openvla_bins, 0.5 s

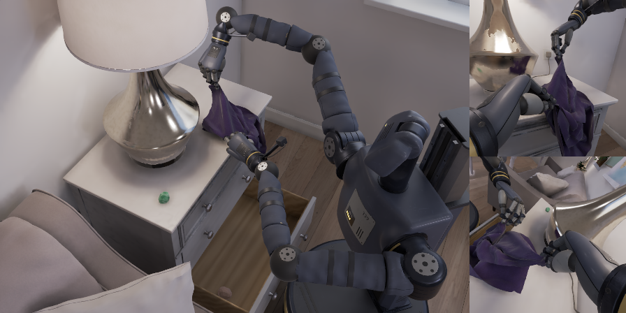R -64 -250 1695, -2 68 74, -47 65 -60, 0, tips 15 53 120, 24 56 127, 5 38 118, -10 43 56, -22 41 51. L 25 -63 1669, 1 -20 98, 80 59 11, 0, tips 13 -42 126, 25 -47 125, 6 -52 128, -12 -74 122, -22 -42 51. Camera 2007, 1 -66 -75

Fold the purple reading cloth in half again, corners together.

129 134 167 128 128 128 0 128 128 128 128 128 128 128 128 128 128 128 128 128 128 128 128 128 128 128 128 128 0 128 128 128 128 128 128 128 128 128 128 128 128 128 128 128
